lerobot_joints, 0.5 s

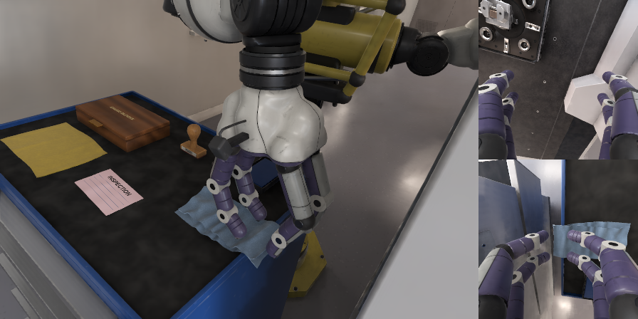R joints 104 -9 -96 38 109 -88 152, 861 125 46, 4 14 -99, -25 -96 -15, 42, tips 29 -34 235, 29 34 234, -29 34 235, -29 -34 235. L joints 2 114 2 87 -66 95 -91, 517 867 134, 0 0 -100, 0 -100 0, 202, tips 29 117 235, 29 -117 234, -29 -117 234, -29 117 234. Torso joints 549. Camera 1250 206 417, -79 -29 -54, -40 91 10
{"right_j1.pos": 104.0, "right_j2.pos": -9.0, "right_j3.pos": -96.1, "right_j4.pos": 38.0, "right_j5.pos": 109.1, "right_j6.pos": -88.3, "right_j7.pos": 152.0, "right_grip.pos": 21, "right_thumb_x.pos": 29.5, "right_thumb_y.pos": -33.9, "right_thumb_z.pos": 234.5, "right_index_x.pos": 29.5, "right_index_y.pos": 34.0, "right_index_z.pos": 234.4, "right_middle_x.pos": -29.5, "right_middle_y.pos": 34.3, "right_middle_z.pos": 234.5, "right_ring_x.pos": -29.5, "right_ring_y.pos": -34.1, "right_ring_z.pos": 234.6, "left_j1.pos": 1.9, "left_j2.pos": 113.7, "left_j3.pos": 2.5, "left_j4.pos": 87.3, "left_j5.pos": -66.4, "left_j6.pos": 95.2, "left_j7.pos": -91.5, "left_grip.pos": 100, "left_thumb_x.pos": 29.5, "left_thumb_y.pos": 116.9, "left_thumb_z.pos": 234.5, "left_index_x.pos": 29.5, "left_index_y.pos": -116.9, "left_index_z.pos": 234.5, "left_middle_x.pos": -29.5, "left_middle_y.pos": -116.9, "left_middle_z.pos": 234.5, "left_ring_x.pos": -29.5, "left_ring_y.pos": 116.9, "left_ring_z.pos": 234.5, "t1.pos": 548.5}

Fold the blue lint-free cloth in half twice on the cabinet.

{"right_j1.pos": 103.5, "right_j2.pos": -8.9, "right_j3.pos": -97.7, "right_j4.pos": 38.8, "right_j5.pos": 109.8, "right_j6.pos": -86.6, "right_j7.pos": 152.3, "right_grip.pos": 21, "right_thumb_x.pos": 29.5, "right_thumb_y.pos": -34.1, "right_thumb_z.pos": 234.6, "right_index_x.pos": 29.5, "right_index_y.pos": 34.5, "right_index_z.pos": 234.6, "right_middle_x.pos": -29.5, "right_middle_y.pos": 34.3, "right_middle_z.pos": 234.9, "right_ring_x.pos": -29.5, "right_ring_y.pos": -34.4, "right_ring_z.pos": 234.7, "left_j1.pos": 2.0, "left_j2.pos": 113.6, "left_j3.pos": 2.3, "left_j4.pos": 87.4, "left_j5.pos": -66.6, "left_j6.pos": 95.1, "left_j7.pos": -91.4, "left_grip.pos": 100, "left_thumb_x.pos": 29.5, "left_thumb_y.pos": 116.9, "left_thumb_z.pos": 234.5, "left_index_x.pos": 29.5, "left_index_y.pos": -116.9, "left_index_z.pos": 234.5, "left_middle_x.pos": -29.5, "left_middle_y.pos": -116.9, "left_middle_z.pos": 234.5, "left_ring_x.pos": -29.5, "left_ring_y.pos": 116.9, "left_ring_z.pos": 234.5, "t1.pos": 550.3}
